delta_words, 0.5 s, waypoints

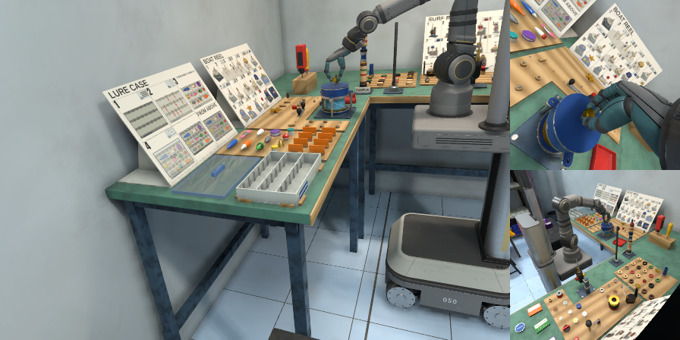R 269 285 1373, -3 100 1, -92 -3 39, 13, tips 13 26 104, 20 51 105, 5 51 106. Base. Camera 1223, -5 42 91, 99 11 0

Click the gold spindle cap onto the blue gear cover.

R down 5 away 2 close 13t501514496i499494498m500491496 B500500500
